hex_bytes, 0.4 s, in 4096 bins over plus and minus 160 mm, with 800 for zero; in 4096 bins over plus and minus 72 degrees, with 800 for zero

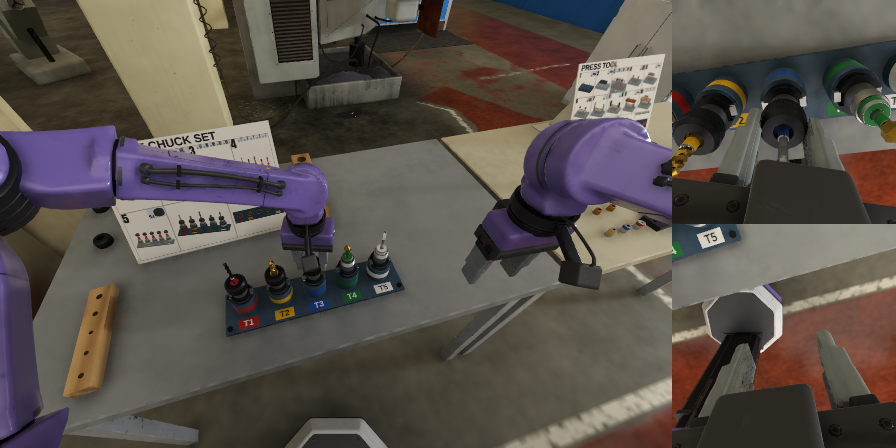R 247 369 228, 0 100 1, 98 0 19, 59. L -52 488 320, 0 100 1, 100 0 -6, 40. Base. Head 0 49. Camera 1472, 0 75 66, 100 0 0

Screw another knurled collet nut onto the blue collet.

8008008008008008005EB80080B8007FD8018479D3800800800800800
